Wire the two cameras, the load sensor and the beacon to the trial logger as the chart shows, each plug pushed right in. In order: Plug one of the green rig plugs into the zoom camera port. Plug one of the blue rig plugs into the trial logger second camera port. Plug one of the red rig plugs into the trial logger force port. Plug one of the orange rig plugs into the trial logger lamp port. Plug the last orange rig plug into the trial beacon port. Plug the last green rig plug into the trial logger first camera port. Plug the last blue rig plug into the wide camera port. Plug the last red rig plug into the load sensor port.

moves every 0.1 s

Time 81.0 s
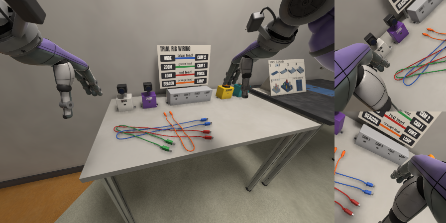C532 R557532340500600500501500600096t515488623i521606624m504606625r487607622e606522273 L449531315500600500499500400096t515512623i521394624m504394625r487393622e387517260

hold
R504501496498503502500
R509502490496507504500
R516502484494511507500
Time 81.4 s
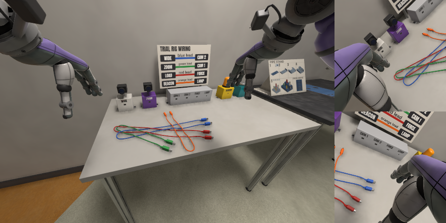C532 R560532338496600497507504600096t515488623i521606624m504606625r487607622e607522272 L449531315500600500499500400096t515512623i521394624m504394625r487393622e387517260

R520503479492514510500
R525504474491517513500
R527505471491520515500
R529505469491522516500
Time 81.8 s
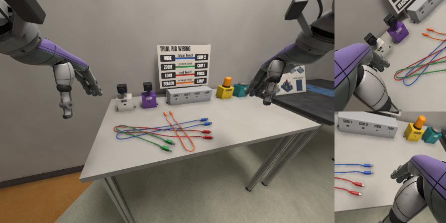C532 R569534326474596488531520593096t515488623i521606624m504606625r487607622e614525263 L449531315500600500499500400096t515512623i521394624m504394625r487393622e387517260

R529506468491523517500
R529506468493523517500
R529506468494523517500
R526505470496522516500
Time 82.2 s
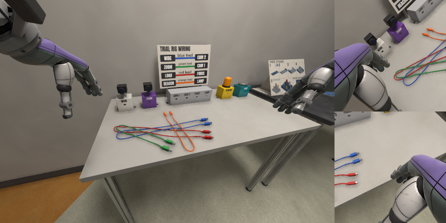C532 R580536313447585493553539576096t515488623i521606624m504606625r487607622e623529246 L449531315500600500499500400096t515512623i521394624m504394625r487393622e387517260

R523505474497520514500
R518504479498516511500
R515503483498513509500
R509502489499508505500
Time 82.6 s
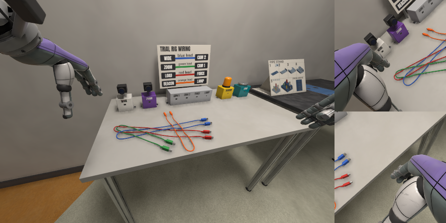C532 R587537305435576504561549563096t515488623i521606624m504606625r487607622e627530229 L449531315500600500499500400096t515512623i521394624m504394625r487393622e387517260

R504501495
hold
R500500501499500500500
hold
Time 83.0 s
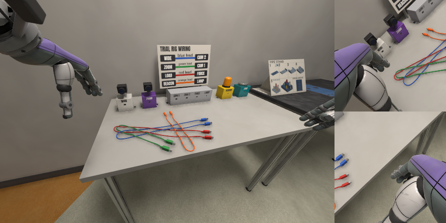C532 R588537304434575505562550560096t515488623i521606624m504606625r487607622e627531227 L449531315500600500499500400096t515512623i521394624m504394625r487393622e387517260

hold
Lm500502500
Li498500500m500519499r500511501
Li496500500m500544485r500542494
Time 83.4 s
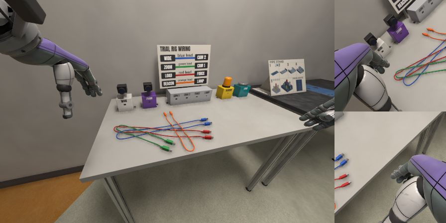C532 R588537304434575505562550560096t515488623i521606624m504606625r487607622e627531227 L449531315500600500499500400096t515512623i520394624m504407625r487401622e387517260

Li495500500m501554462r502563467
Lm502540457r503549448
Li498500500m502516470r502522457
Lm501504488r501502478
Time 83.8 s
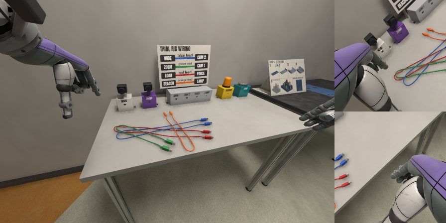C532 R588537304434575505562550560096t515488623i521606624m504606625r487607622e627531227 L449531315500600500499500400071t515512623i516396624m506456581r490460574e387517260

Lm500501494r500500492
Lm500500496
Lm500500497 B501499501
B505495504
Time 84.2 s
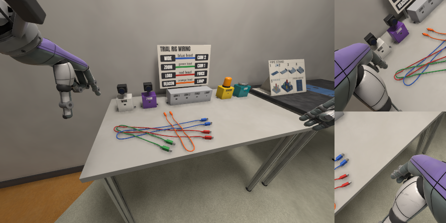C531 R588537304434575505562550560096t515488623i521606624m504606625r487607622e627531227 L449531315500600500499500400072t515512623i515394624m506456575r490460566e387517260

B510489508
B516483512
B521478515
B525474519
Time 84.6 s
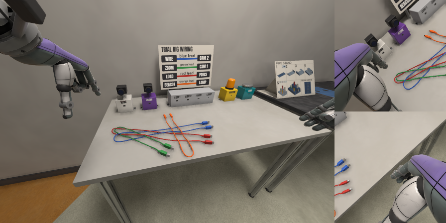C531 R588537304434575505562550560096t515488623i521606624m504606625r487607622e627531228 L449531315500600500499500400072t515512623i515394624m506456575r490460566e387517260

B529470522
B532467524
B534465525
B534465526
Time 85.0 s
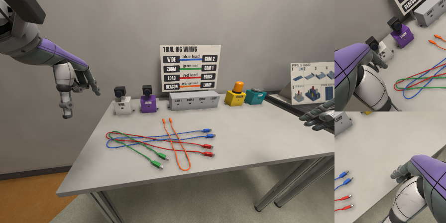C532 R588537304434575505562550560096t515488623i521606624m504606625r487607622e627531227 L449531315500600500499500400072t515512623i515394624m506456575r490460566e387517260

B535464527
R500500500 B535464526
B534465526
B532467525
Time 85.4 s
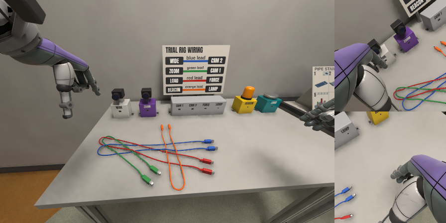C532 R588537304434575505562550560096t515488623i521606624m504606625r487607622e625530224 L448531315500600500499500400072t515512623i515394624m506456575r490460566e386517259

B529470522
B526473520
B522477517
B518482513
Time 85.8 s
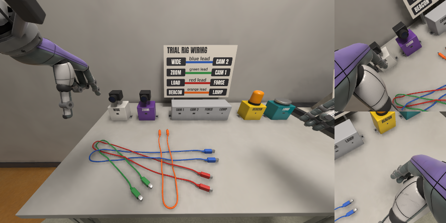C532 R588537304434575505562550560096t515488623i521606624m504606625r487607622e626530226 L448531315500600500499500400072t515512623i515394624m506456575r490460566e386517259

B513487509
B507492506
hold
hold
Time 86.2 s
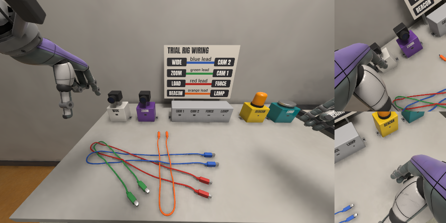C532 R588537304434575505562550560096t515488623i521606624m504606625r487607622e627530227 L448531315500600500499500400072t515512623i515394624m506456575r490460566e387517260

hold
hold
hold
hold
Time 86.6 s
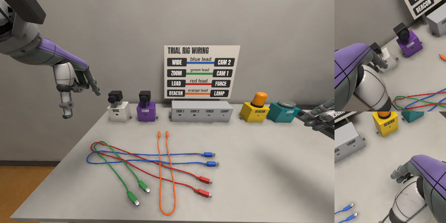C532 R588537304434575505562550560096t515488623i521606624m504606625r487607622e627530227 L449531315500600500499500400072t515512623i515394624m506456575r490460566e387517260

hold
L502510496500503496500t500498500i500501500
L505521492500507493500t500493502i500507502
L508531489499511489500t500488501i500512501
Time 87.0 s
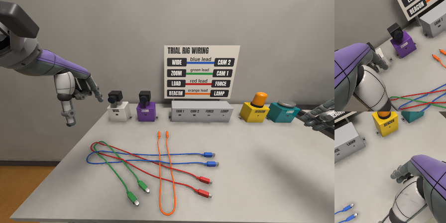C532 R588537304434575505562550560096t515488623i521606624m504606625r487607622e627530227 L450537313507600500492500400065t515508624i515399625m506456575r490460566e385520257

L510538487498513486500t500485501i500515501
L511544485497515484500i500512500
L512548483496516483500t500490500i500512500
L513549483495517482500t500489500i500512500
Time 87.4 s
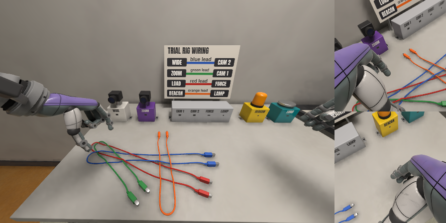C532 R588537304434575505562550560096t515488623i521606624m504606625r487607622e627531227 L455553307525597493474500404044t515494625i515415625m506456575r490460566e378530245

L513549484494517482500t500489500i500512500
L513549485493516483500t500490500i500512500
L513548485493516484500t500491500i500512500
L511544486493514486500t500491500i500505500
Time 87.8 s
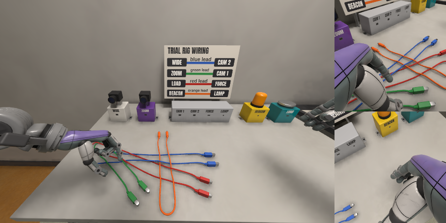C532 R588537304434575505562550560096t515488623i521606624m504606625r487607622e627530227 L462576299545585473448500414020t515480625i515432626m506457575r490460566e376536237

L510539488493512488500t500490500i500506500
L508530491494510491500t501492498i501510498m500500499r500499499
L506521494496507494500t500499500i500502500r500499500e503505510
L503511497497504497500t500496499i500503499
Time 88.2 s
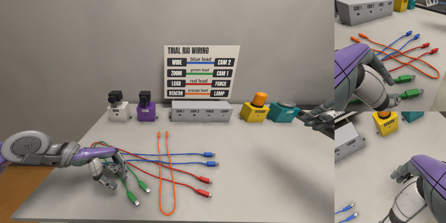C532 R588537304434575505562550560096t515488623i521606624m504606625r487607622e627531227 L466587295550577460438500422010t516472624i516438625m506457574r490459566e377540240

Lt501485496i502513496m500500498r500500498
Lt499499500i499498500m500500501r500501500
Lm500500501
L501500499r500500501
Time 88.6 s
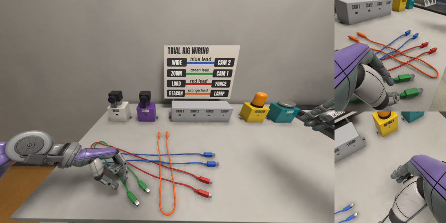C532 R588537304434575505562550560096t515488623i521606624m504606625r487607622e627531227 L466587295550576460437500422007t515469624i515438625m506456574r490460566e377540241

L505501496t500503501
L509502493
L512503491
L513504490
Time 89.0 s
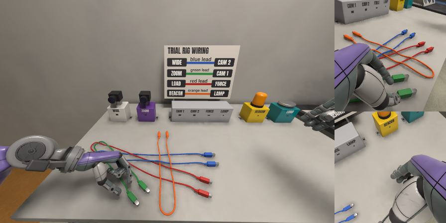C532 R588537304434575505562550560096t515488623i521606624m504606625r487607622e627531227 L469588292550576459437500422010t515471625i515436625m506456574r490460566e377541241

L513506490
L512508491
L508510494501499500500
L504511497
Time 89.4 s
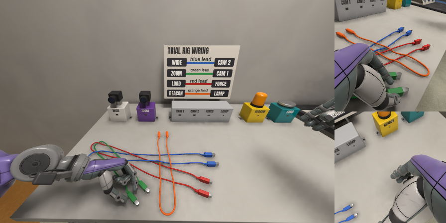C532 R588537304434575505562550560096t515488623i521606624m504606625r487607622e627531227 L474592289551577460438500422010t515471625i515436625m506456574r490460566e378542242

L501509499
L500506500
hold
L500501500
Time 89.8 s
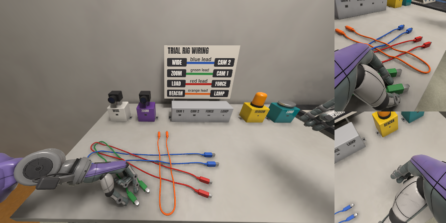C532 R588537304434575505562550560096t515488623i521606624m504606625r487607622e627531227 L474594289551577461438500421010t515471625i515436625m506456574r490460566e378543243

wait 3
L500501501499501501500
L500503501
L500503501
L500500500
